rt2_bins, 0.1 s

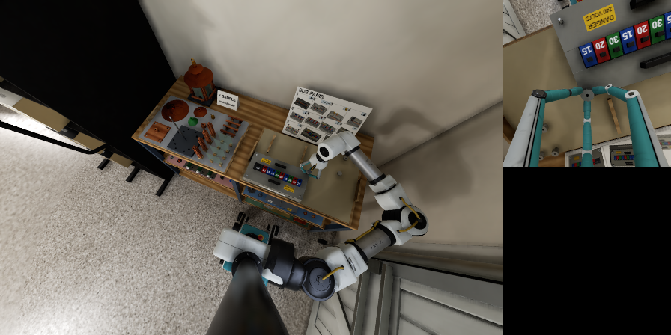R 509 -167 97, 0 0 -100, 78 62 0, 21, tips 0 -16 198, 15 9 199, -14 9 199. Base. Camera 90 12 989, 35 14 -93, 36 -93 -1

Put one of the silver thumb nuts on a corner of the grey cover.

0 128 128 128 128 128 128 246 128 128 128 128 128 128 128 128 128 128 128 128
